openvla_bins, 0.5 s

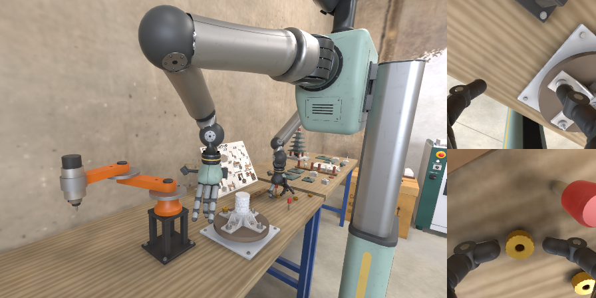R 309 274 1213, 1 98 22, 86 -12 50, 39, tips 0 -29 129, 23 102 129, 0 28 131, -23 102 129. L -44 186 691, -4 98 19, 14 -18 97, 74, tips 0 47 145, 23 -101 131, 0 -45 146, -23 -101 131. Base. Camera 496, 4 -98 -19

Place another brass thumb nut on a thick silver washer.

128 131 129 128 128 128 66 128 132 128 128 128 128 128 124 128 128 128 128 128 128 128 128 128 128 151 128 128 128 128 128 128 128 128 128 128 128 128 128 128 128
